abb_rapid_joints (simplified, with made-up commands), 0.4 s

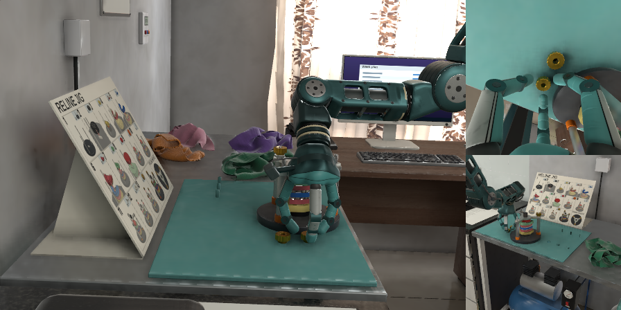R joints -8 25 66 40 -88 95, 510 128 33, 0 0 -100, 4 -100 0, 39, tips 0 -28 152, 24 14 152, -24 14 152. Torso joints 844. Base. Camera 636 1129 400, 2 -97 -23, -100 -3 3
MoveAbsJ [-7.6,24.8,66.5,39.8,-87.8,95.0], v10, fine, tool0;
g_MoveTo 39.5;
Set_thumb [0.0,-28.0,152.5];
Set_index [24.5,14.1,151.9];
Set_middle [-24.1,13.9,152.2];
Set_torso [843.5];
Set_base [0.0,0.0,0.0];

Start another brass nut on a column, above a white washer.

MoveAbsJ [-7.6,25.0,64.3,39.9,-86.2,93.8], v30, fine, tool0;
g_MoveTo 37.1;
Set_thumb [0.0,-25.0,152.5];
Set_index [23.5,13.1,151.9];
Set_middle [-22.1,12.9,152.2];
Set_base [-0.1,0.0,0.0];
